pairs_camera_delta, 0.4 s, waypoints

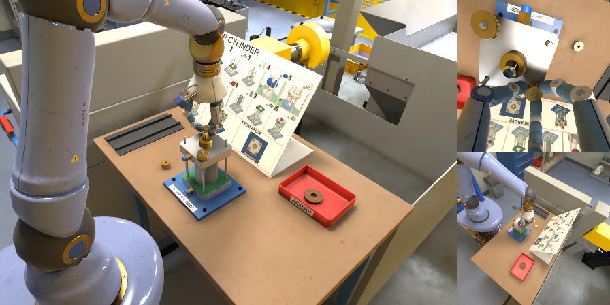R -52 -62 835, -3 77 63, -42 -58 69, 21, tips 0 -18 145, 15 8 144, -15 13 145. Base. Camera 646, 3 -77 -64

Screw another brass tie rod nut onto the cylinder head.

position x=+0 y=+0 z=+0 rotation rx=+0.1 ry=-1.9 rz=-1.6 grip=+5 thumb thumb_x=+0 thumb_y=-3 thumb_z=+0 index index_x=+2 index_y=+1 index_z=+0 middle middle_x=-2 middle_y=+0 middle_z=-1 | base forward=+0 left=+0 turn_left=+0.0
